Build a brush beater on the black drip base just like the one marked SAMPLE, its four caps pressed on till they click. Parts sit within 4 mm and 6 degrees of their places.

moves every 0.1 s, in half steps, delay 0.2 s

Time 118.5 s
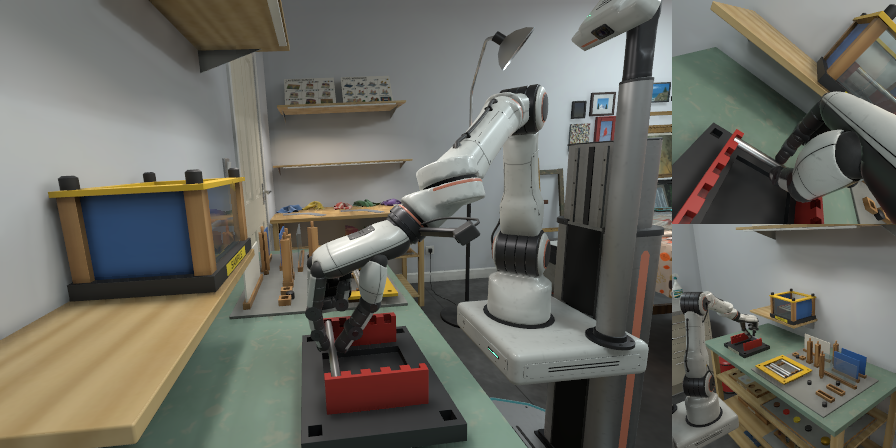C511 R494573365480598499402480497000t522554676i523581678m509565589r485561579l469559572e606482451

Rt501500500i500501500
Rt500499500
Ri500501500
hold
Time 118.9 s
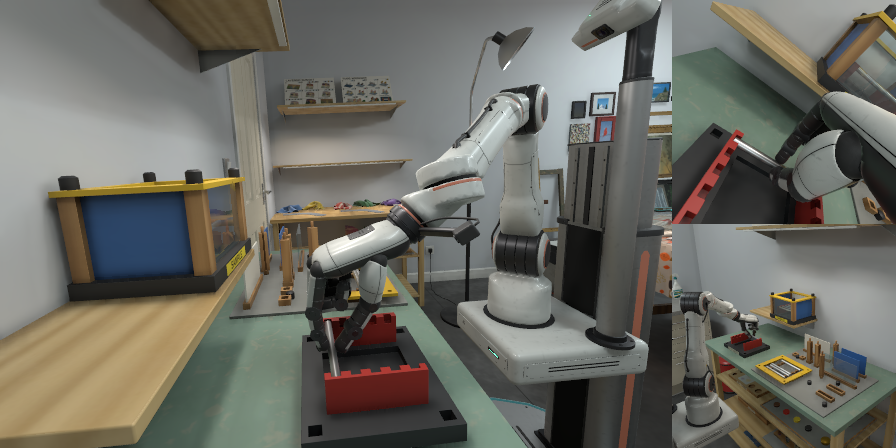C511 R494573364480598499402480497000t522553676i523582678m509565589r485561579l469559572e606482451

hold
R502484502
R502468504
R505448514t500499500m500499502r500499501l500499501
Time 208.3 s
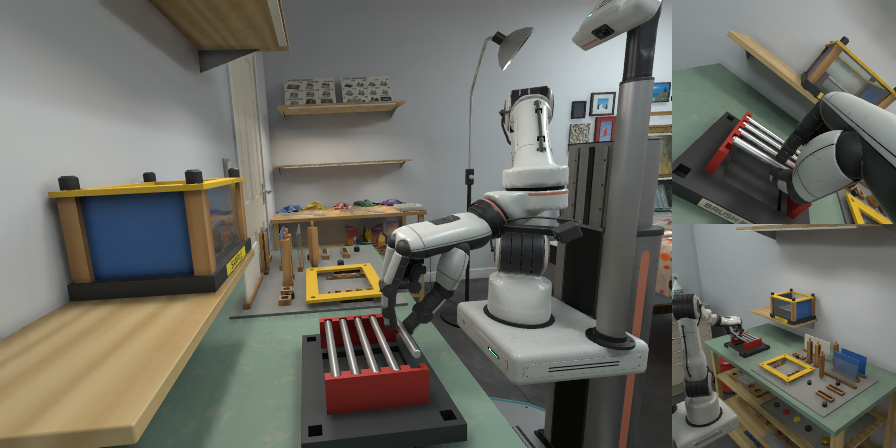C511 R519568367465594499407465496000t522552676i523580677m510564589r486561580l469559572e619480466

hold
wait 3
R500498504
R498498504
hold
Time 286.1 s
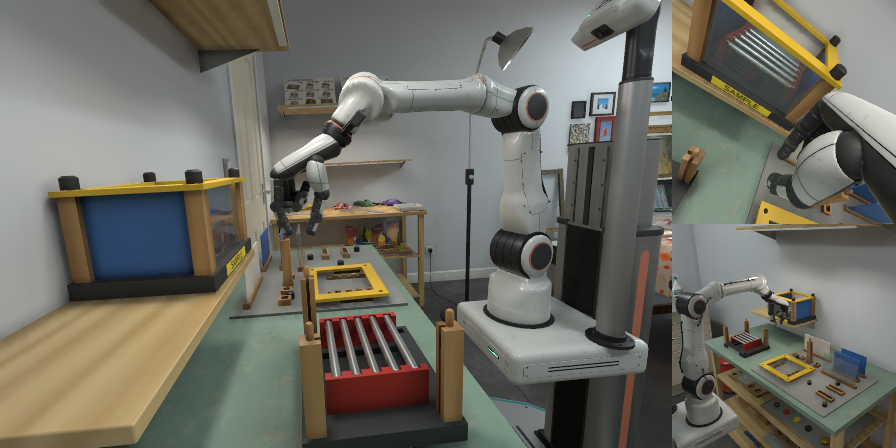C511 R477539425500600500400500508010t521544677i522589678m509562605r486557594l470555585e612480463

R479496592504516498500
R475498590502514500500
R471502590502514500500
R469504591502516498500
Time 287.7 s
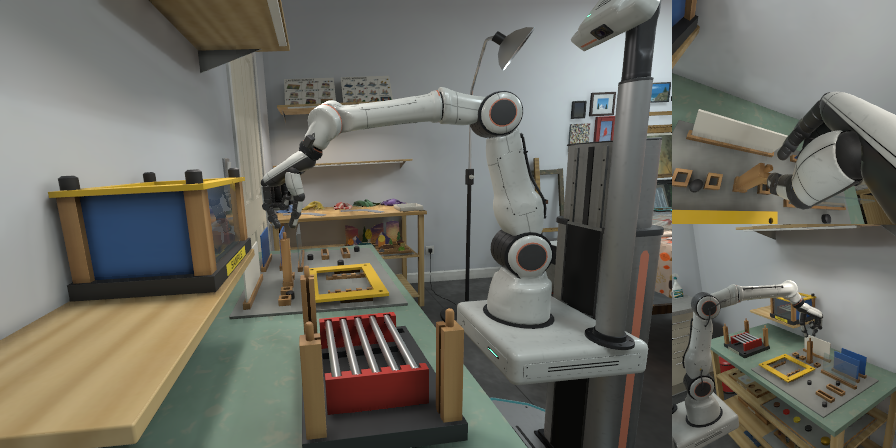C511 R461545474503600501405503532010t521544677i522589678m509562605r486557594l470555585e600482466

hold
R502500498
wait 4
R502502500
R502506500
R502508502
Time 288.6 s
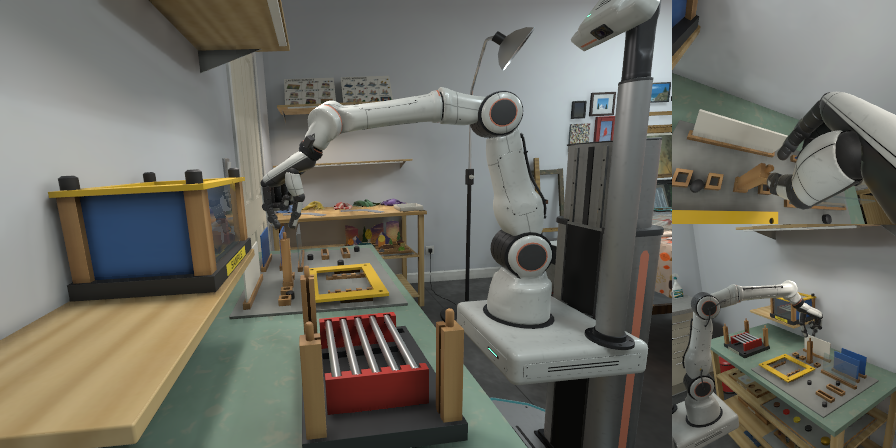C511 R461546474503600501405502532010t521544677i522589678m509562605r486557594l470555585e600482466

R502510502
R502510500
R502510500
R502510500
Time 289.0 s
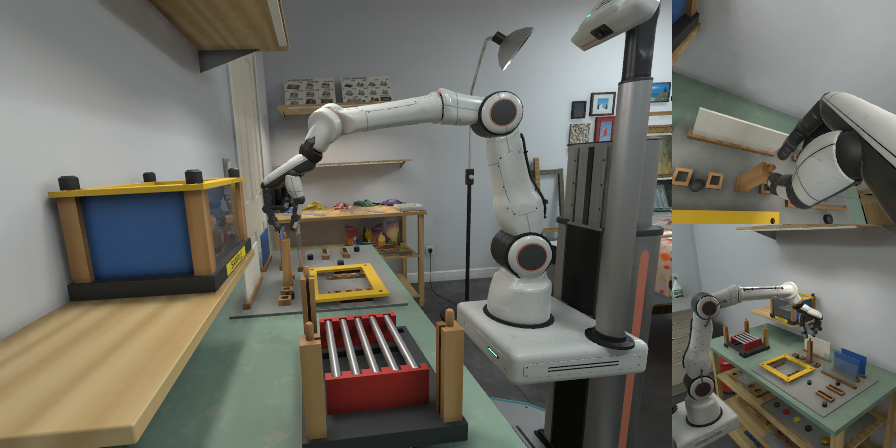C511 R461548474503600501405503532010t521544677i522589678m509562605r486557594l470555585e600482466

R502510502
R502508500
R502508500
R502506500
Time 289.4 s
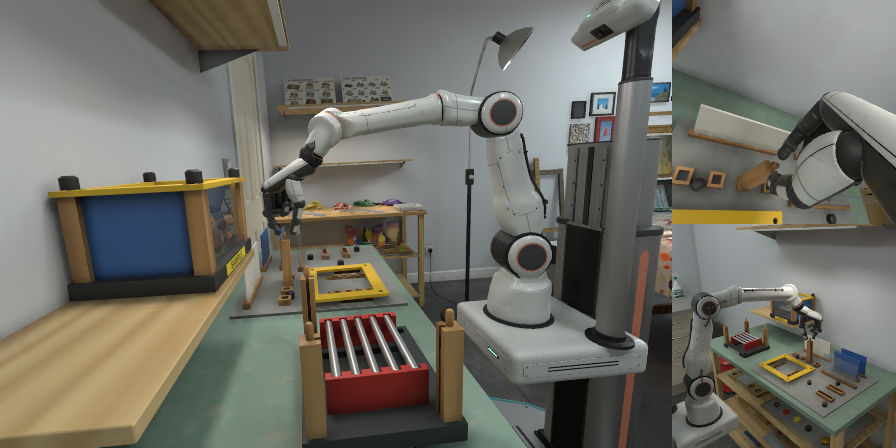C511 R461550474503600501405503532010t521544677i522589678m509562605r486557594l470555585e600482466

R502504502
hold
hold
R502498500t500501500i500498500
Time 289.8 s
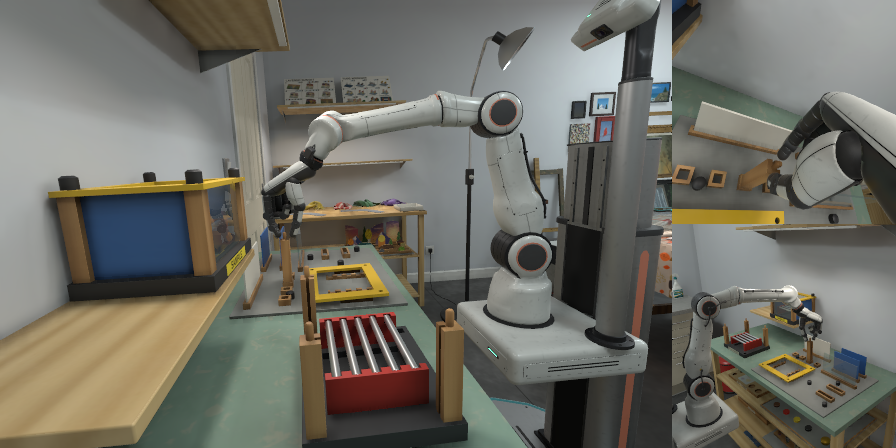C511 R461552474503600501405503532010t521544677i522589678m509562605r486557594l470555585e600482466

Rt500505500i500494500
hold
Rt500505500i501493500
Rt500504500i501493500
Rt500504500i501493500
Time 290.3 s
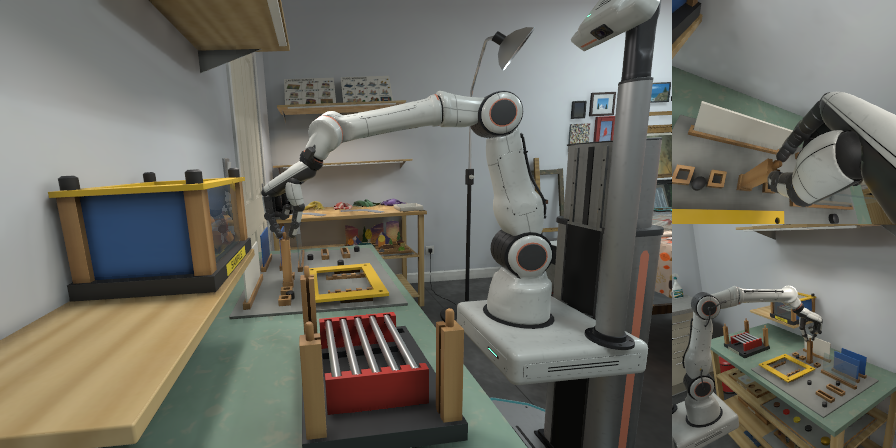C511 R461552474503600501405502532003t521549677i522584679m509562605r486557594l470555585e600482466

Rt500505500i501493500
Rt501503499i501495498r500500499
Rt501508497i502491496m500500497r500500497l500501497
Rt501513496i502487495m500499495r500500496l501501496
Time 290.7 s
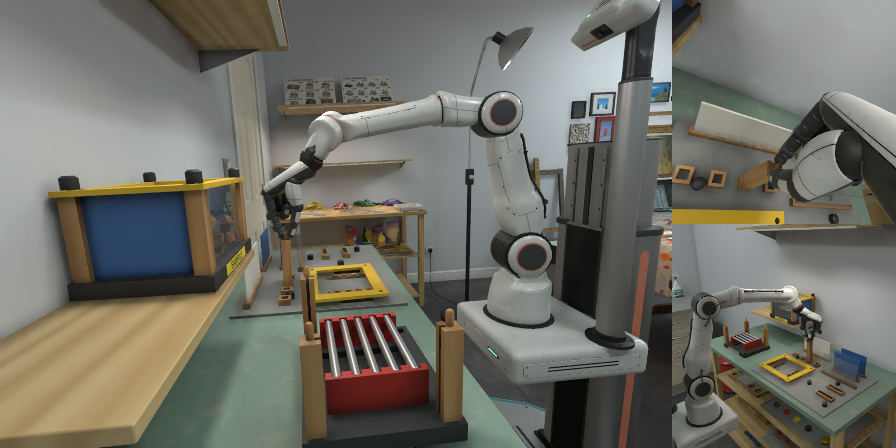C511 R461552474503600501405502532000t521551677i523578680m509562605r486557594l470555585e600482466

Rt501513496r500500496
Rt501513496m500500495r500500496l501501496
Ri502487495m500500496r500500496
Rm500500496r500501496l500501497
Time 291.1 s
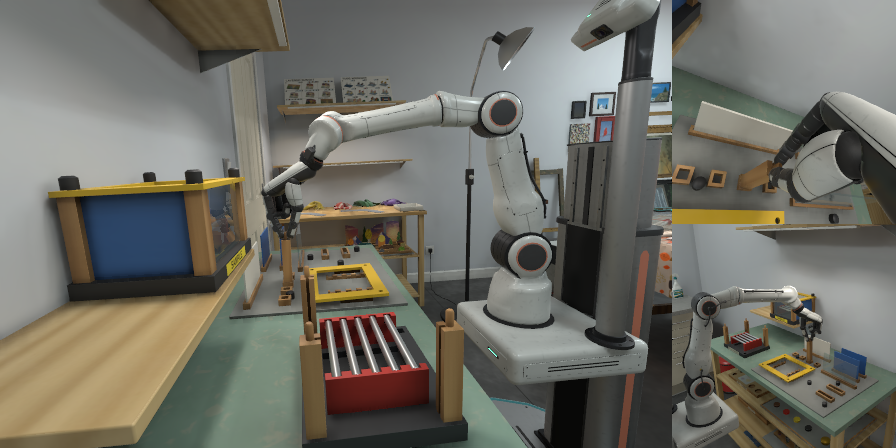C511 R461552474503600501405502532000t521552677i523578679m509561601r486557590l470556581e600482466

Rm500500496r500501496l500501497
hold
Rm500500496r500501496l500501497
R502494500m500500496l500501497
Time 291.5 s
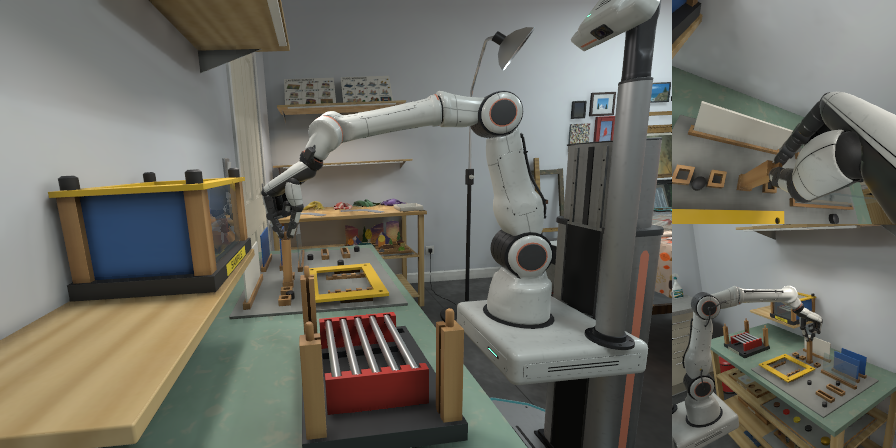C511 R461552474503600501405502532000t521552676i523577678m509562595r486558584l470558576e600482466

R502492502
R502490502m500502498r499502498
R502488500
R502484500
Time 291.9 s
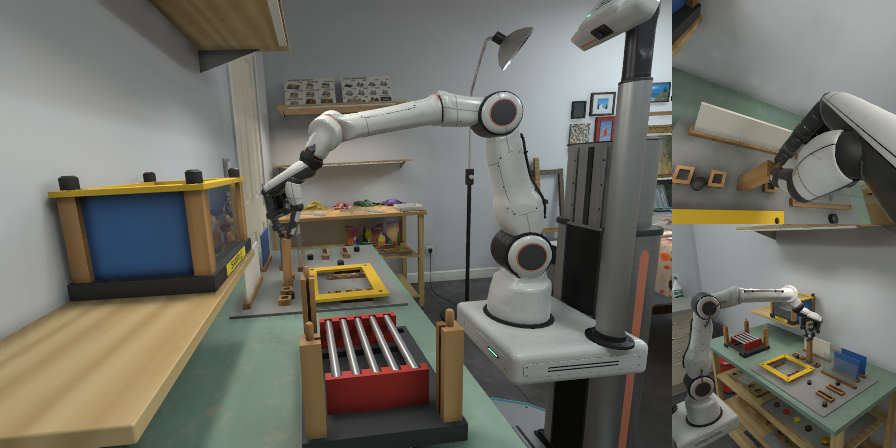C511 R461551474503600501405502532000t521552676i523577678m509562591r486559581l470559573e600482466

R502484500
R502484500
R502482500
R502482500
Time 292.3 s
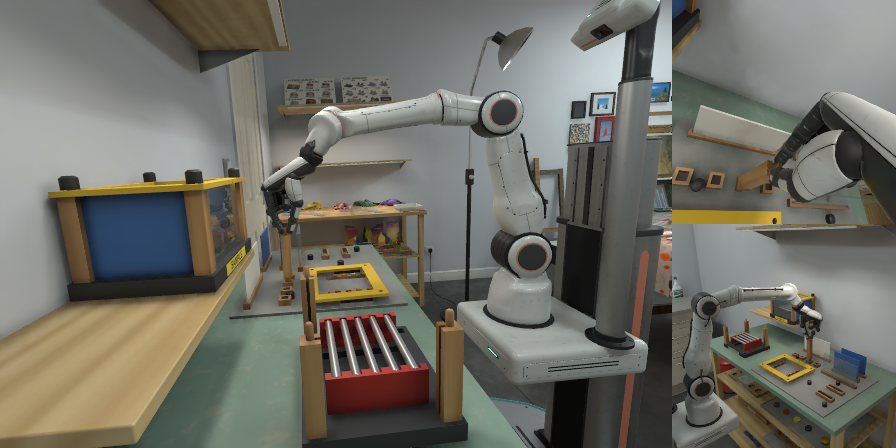C511 R461548474503600501405502532000t521552676i523578678m509564590r486560580l469559573e600482466

R502486500
hold
R502498502
hold
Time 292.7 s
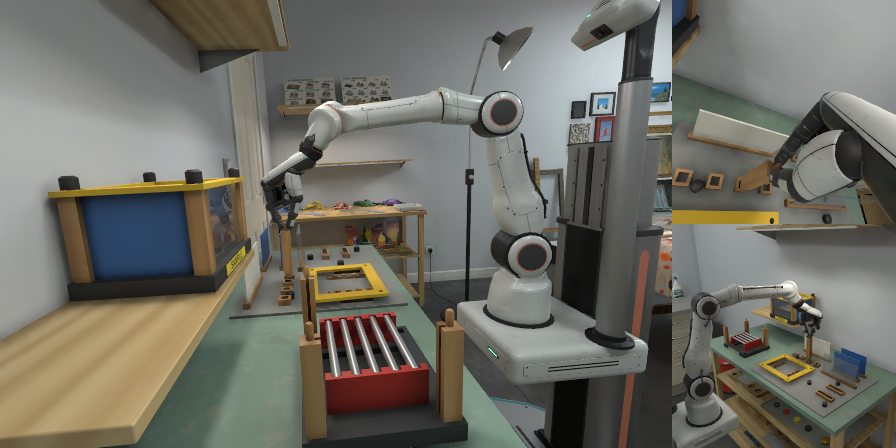C511 R461546474503600501405502532000t521552676i523578678m509564590r486560580l469559573e600482466

hold
R508492497500496500500
R518486493498492500500
R531480488498486500500
R541478483500480500500
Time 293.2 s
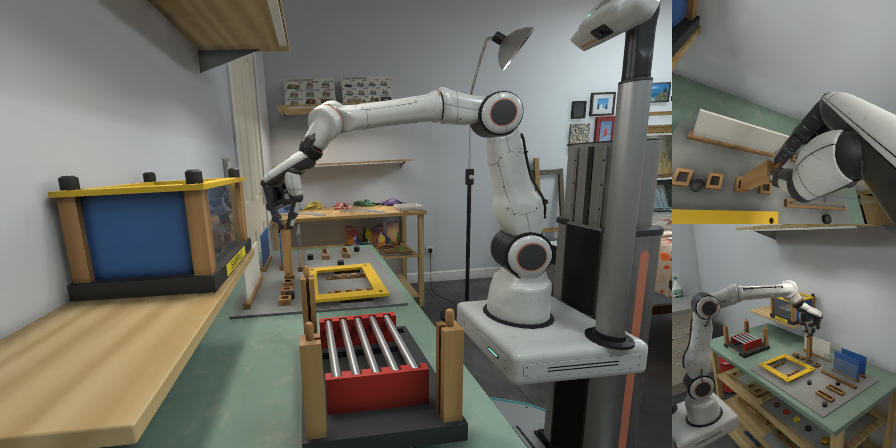C511 R461545474503600501405503531000t521552676i523578678m509564590r486560580l469559573e600481466

R544482475500474500500
R544488467500470500500
R541494461498470500500
R539494457498470500500
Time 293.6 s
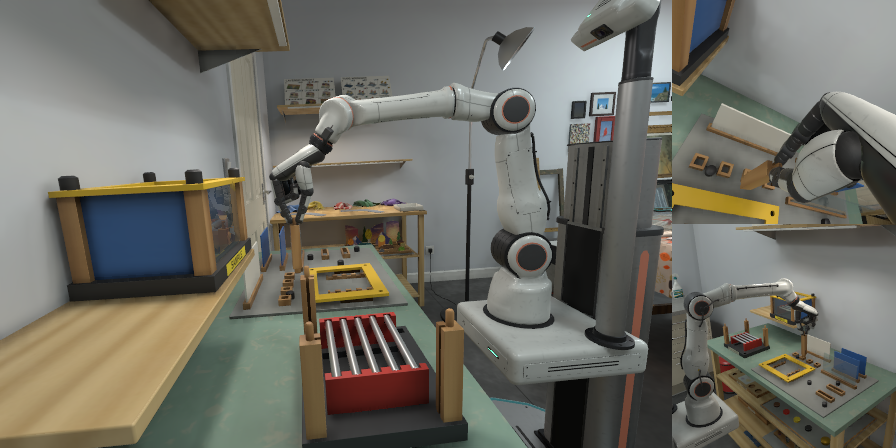C511 R471541468502600501401502513000t521552676i523578678m509564590r486560580l469559573e610480466

R537496455498468498500
R535498453498468498500
R534498451498470498500
R534496449498470498500
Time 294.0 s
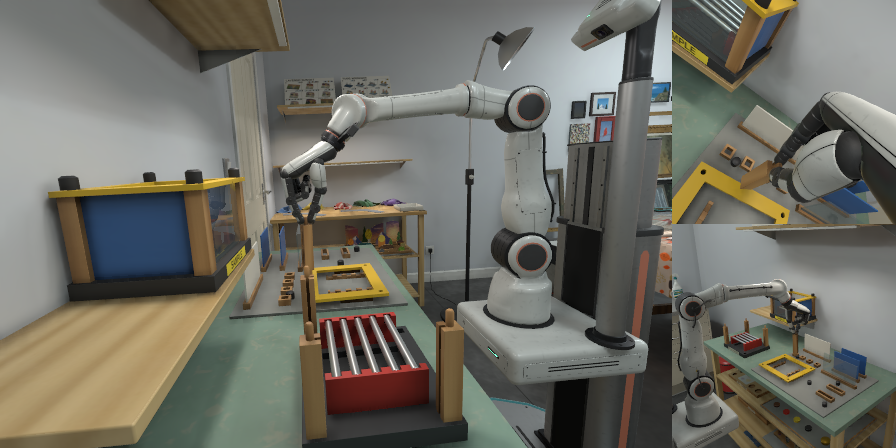C511 R479540460502600502400502493000t521552676i523578678m509564590r486560580l469559573e615480465

R536496447498468498500
R536498445498468498500
R538498445498470498500
R538498445498470498500
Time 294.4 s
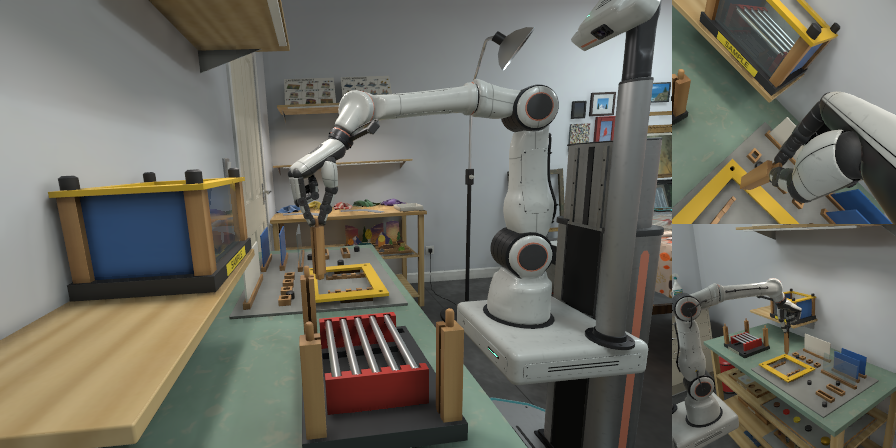C511 R488540447501600502406502467000t521552676i523578678m509564590r486560580l469559573e621480465

R542498445498468498500
R542500445498468498500
R544500443498470498500
R544500441498470498500
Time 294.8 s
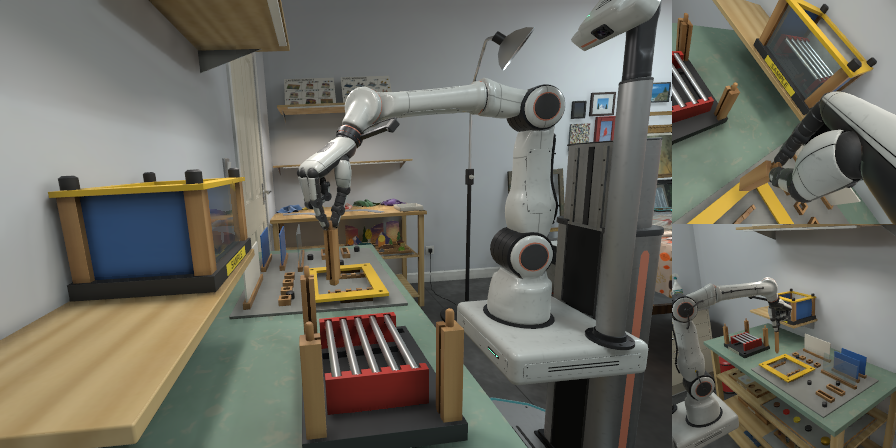C511 R497540437501600503414502448000t521552676i523577678m509564590r486560580l469559573e623480465

R546500440498470498500
R546500442498470498500
R546500440498470498500
R546502440498472498500
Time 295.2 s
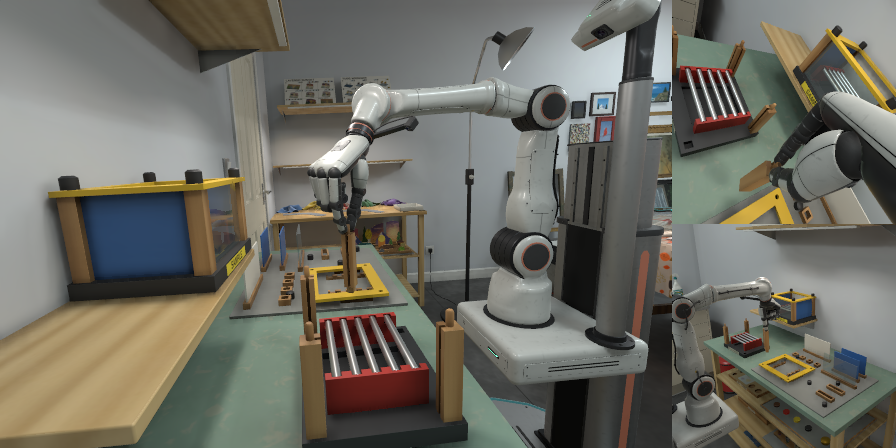C511 R507540424501600503428502430000t521553676i523577678m509564590r486560580l469559573e627480466

R546502440498472498500
R544502441498470498500
R542502441500470498500
R542504441500470498500
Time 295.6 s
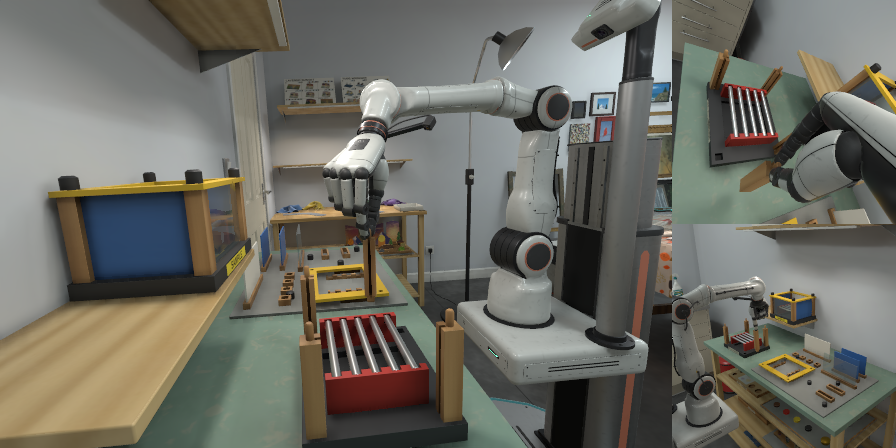C511 R519541410500600503448502415000t521553676i523577678m509564590r486560580l469559573e628480467

R538510447498474498500t503513496i502488496m500500499r500501499l500501499
R529516456498480500500
R516522471498488500500
R507524485
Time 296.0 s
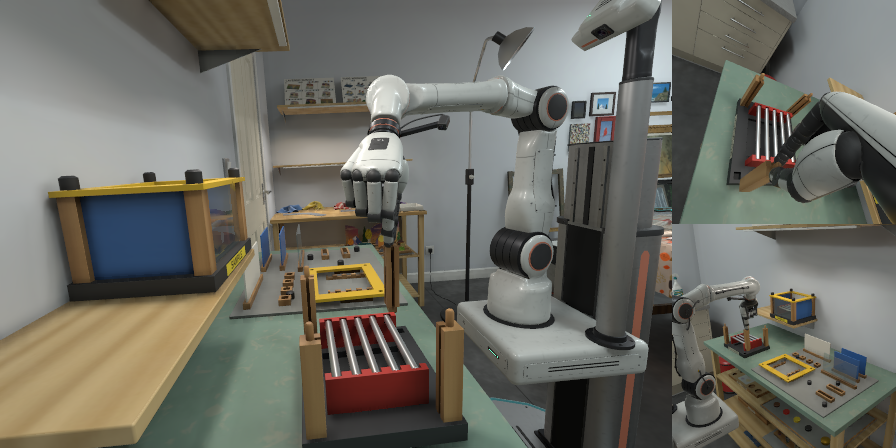C511 R528543399499600504466503406000t521553676i523577678m509564589r486561580l469560572e627480468

R502516498t502512496i502489496
R500506502t501508498i501493498
Rt502506498i501494498
Rt502505499i501495499m500500501r500500501l501499501
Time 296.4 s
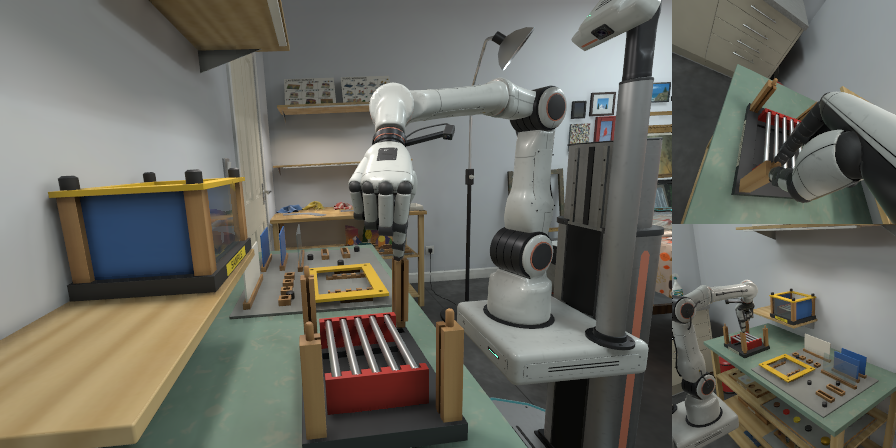C511 R529547396499600503470503405000t522553676i523577678m509564589r486561579l469560572e626480468

Rm500499502r500500502l501499502
Rt501506498r500499502l501499502
Rm500499502
hold
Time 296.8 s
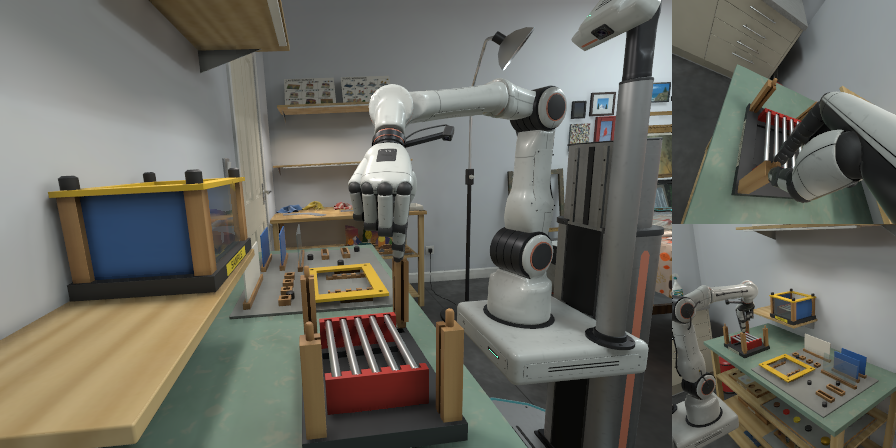C511 R529547396499600503469502405000t522552677i523578679m509564590r486561581l469559573e626480468

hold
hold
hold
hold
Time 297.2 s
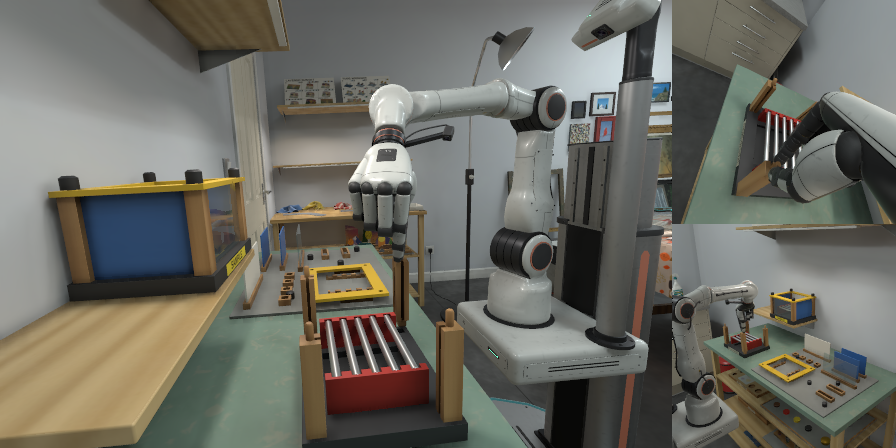C511 R529547396499600503469502405000t522552676i523578679m509563592r486560582l469559574e626480468

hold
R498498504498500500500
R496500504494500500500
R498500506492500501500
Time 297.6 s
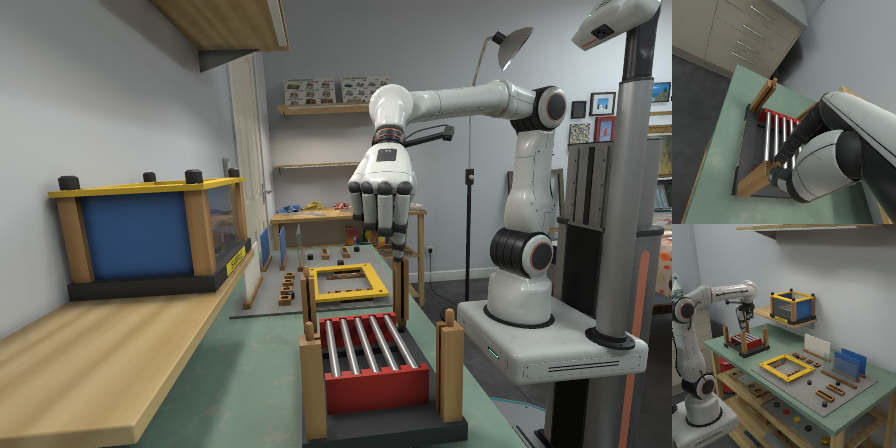C511 R529547396499600502469502405000t522552676i523578679m509563592r486560582l469559574e626480468

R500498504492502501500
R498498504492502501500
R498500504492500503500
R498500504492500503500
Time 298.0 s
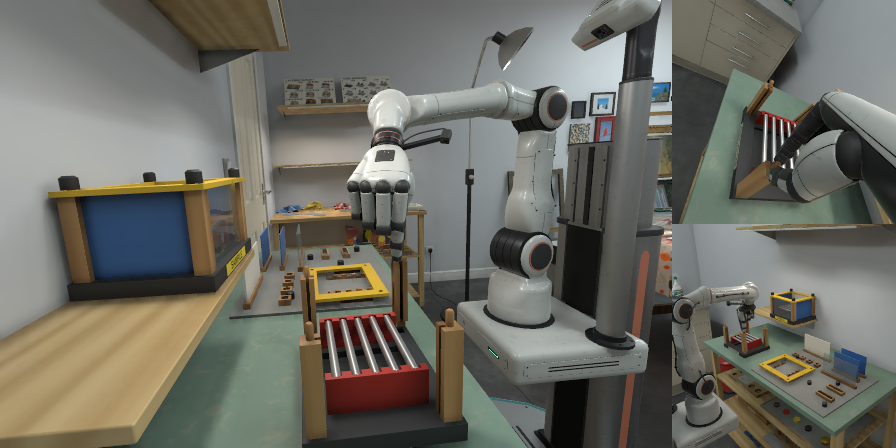C511 R528547396499600496469496405000t522552676i523578679m509563592r486560582l469559574e627480468

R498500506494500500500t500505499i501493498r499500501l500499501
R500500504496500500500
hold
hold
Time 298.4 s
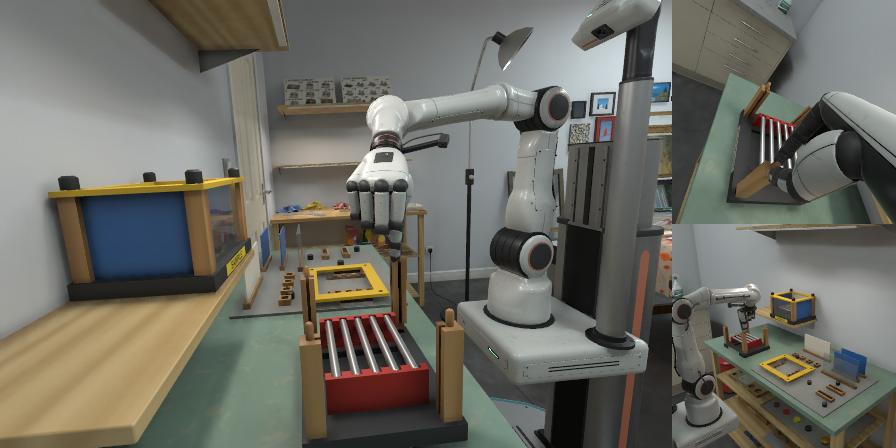C511 R528547396498600492469491405000t522552677i523577679m509563592r485560583l469558575e628480468

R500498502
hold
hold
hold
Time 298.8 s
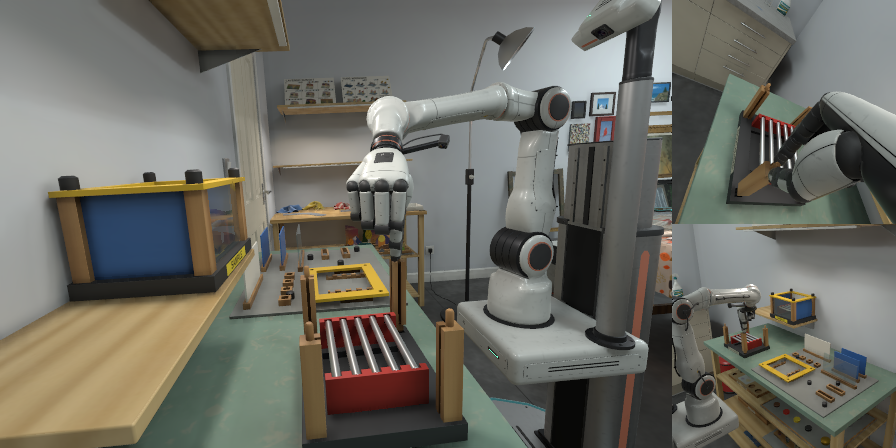C511 R528547396497600492469491405000t522552677i523577679m509563592r485560583l469558575e629480468

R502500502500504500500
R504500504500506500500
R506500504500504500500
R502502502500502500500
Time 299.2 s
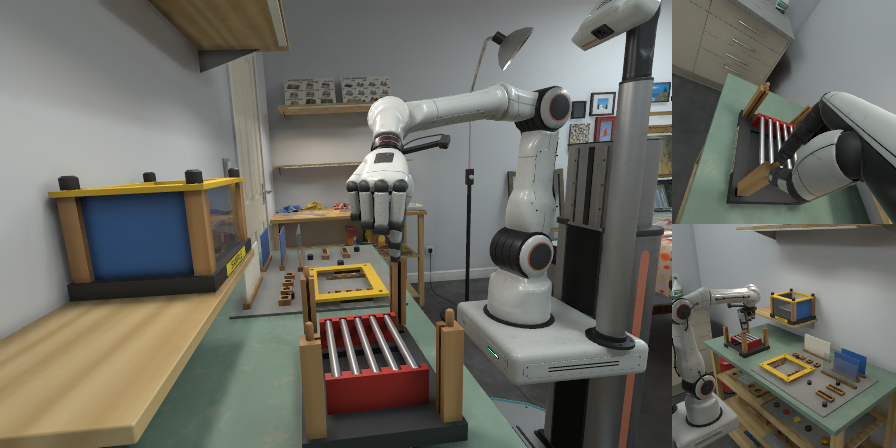C511 R528547397497600492467491406000t522552677i523577679m509563592r485560583l469558575e630480468

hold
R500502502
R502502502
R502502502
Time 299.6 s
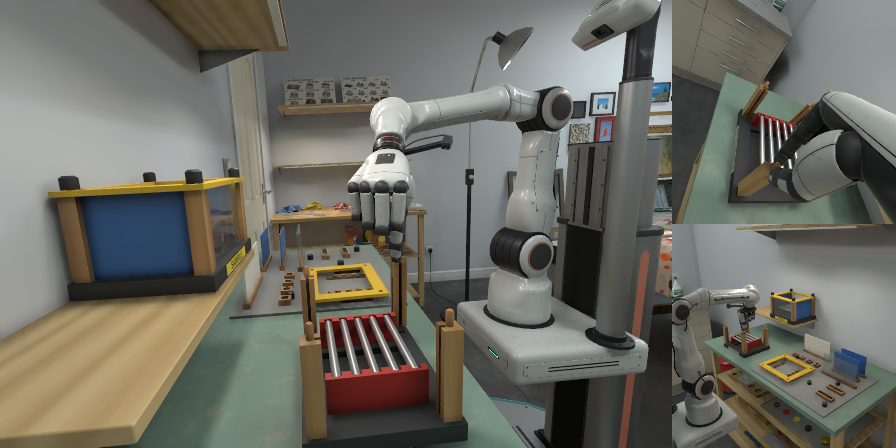C511 R528548397497600492466491406000t522552677i523577679m509563592r485560583l469558575e630480468

R500502500
R500506500
R500508502
R500506502
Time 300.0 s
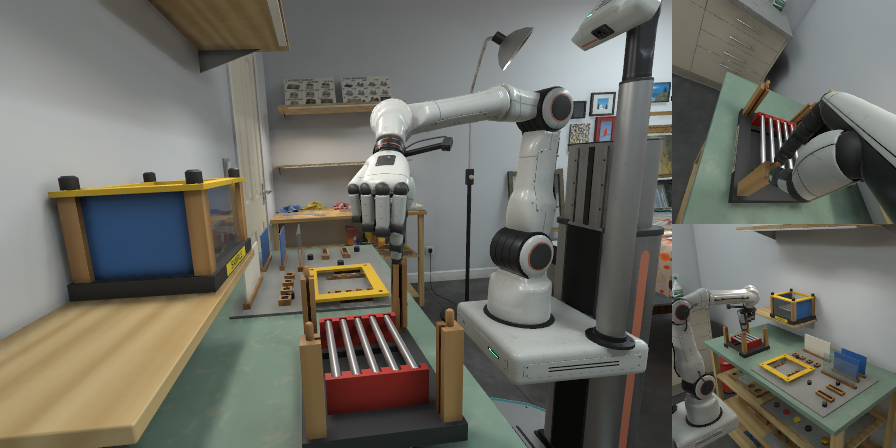C511 R528549396497600492466491406000t522552677i523577679m509563592r485560583l469558575e630480468

R500506502
R502506502
R502504502
R500502502
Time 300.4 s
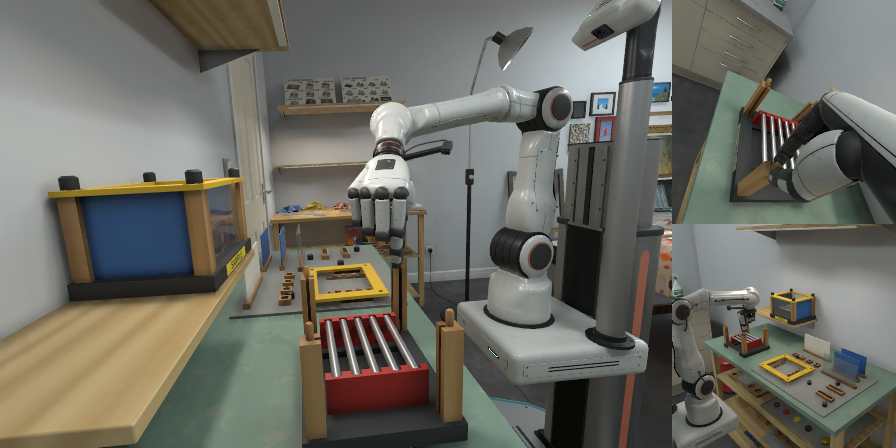C511 R528550397497600492466491406000t522552677i523577679m509563592r485560583l469558575e630480468

hold
R500502502
hold
hold
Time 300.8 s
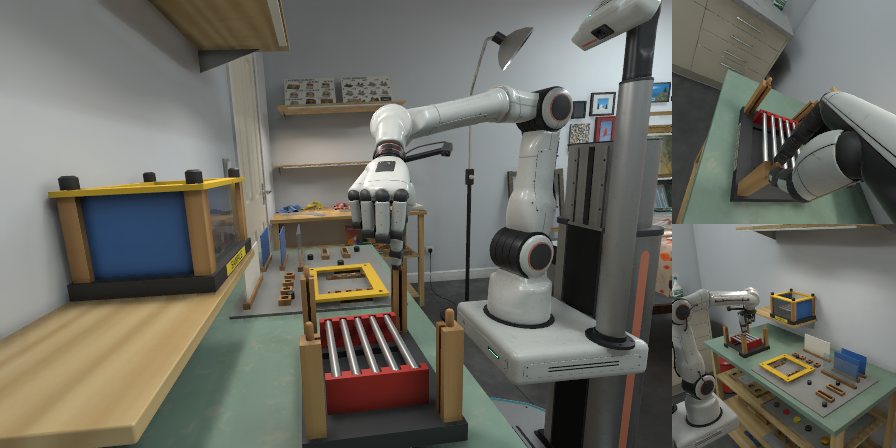C511 R528551397497600492466491406000t522552677i523577679m509563592r485560583l469558575e630480468

R502500502
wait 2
R500500500
Rt500505499i500496499
R500500502t500502500i500499500
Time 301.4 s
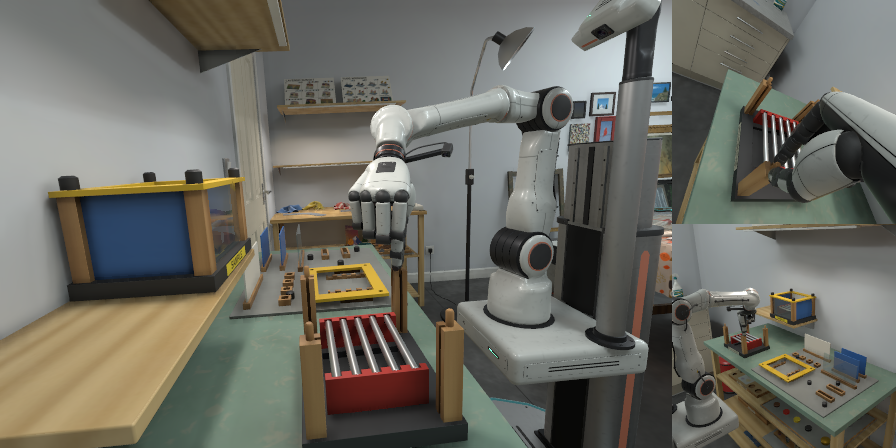C511 R528551397497600492466491406000t522552677i523577679m509563592r485560583l469558575e630480468

Rt500499500i501500500
Rt500498500i500501500
Rt500497500
Rt500497500i499502500
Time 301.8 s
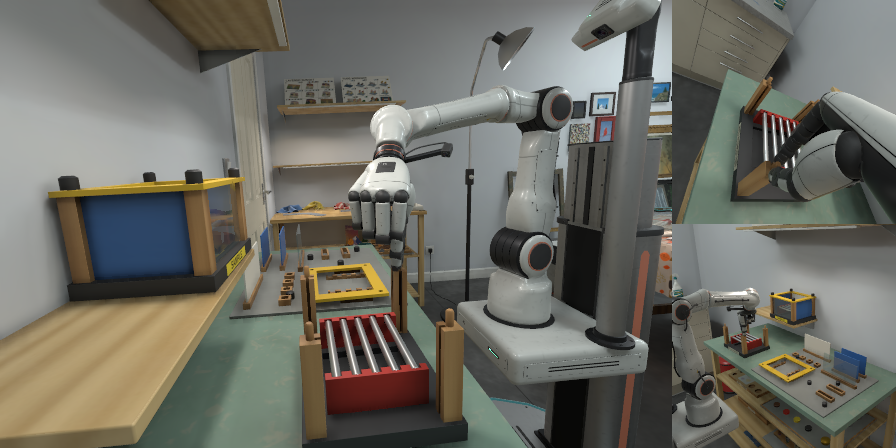C511 R528551397497600492466491406000t522551677i524579679m509563592r485560583l469558575e630480468

Rt500495500i499507499m500500502r500499502l500499502
Rt500493500i499511500m500501505r500498506l501498504
Rt500496500i499508500m500500506r500498506l502497504
Rt500499500i499504500m499501505r500499506l502498504
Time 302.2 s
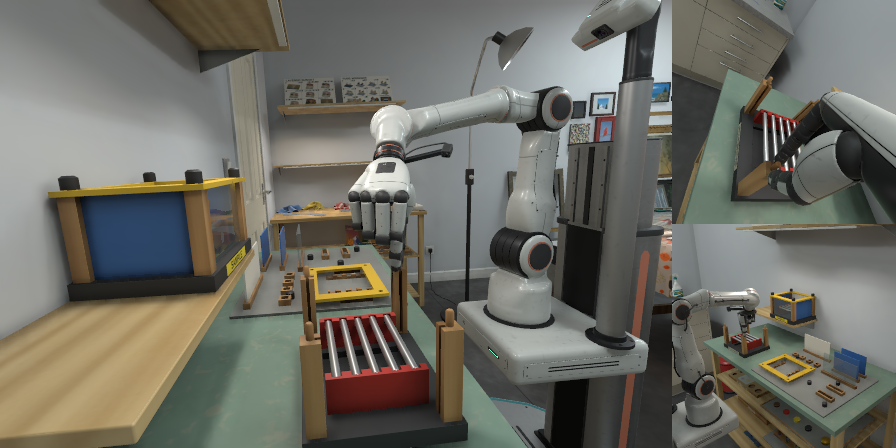C511 R528551397497600492466491406005t521546677i523583678m509563594r485559584l469557576e630480468

Rm499500503l501500502
Rm500500503r500500503l500500502
Rm500500503r500500503l500500502
Rm500500503l500500502
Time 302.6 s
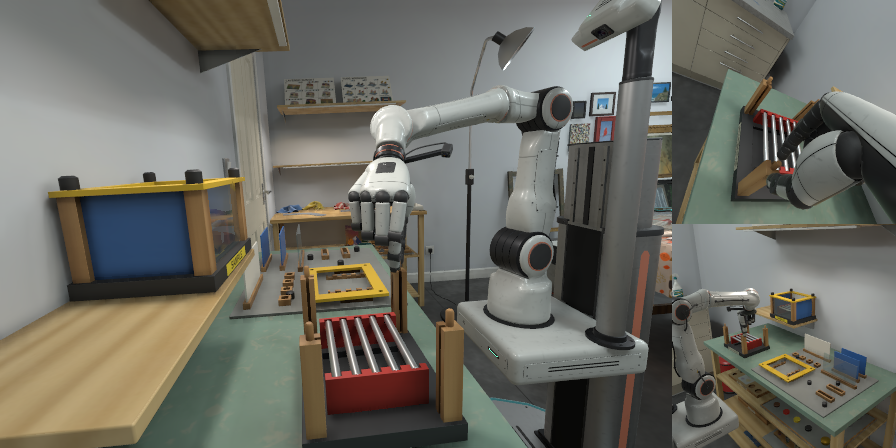C511 R528551397497600492466491406011t521544677i522589679m509563601r485557592l470555582e630480468

Rm500500503l500501502
Rl500501502
Rm500499502
R500498502
R500488502
R500476502
R496462502502502500500
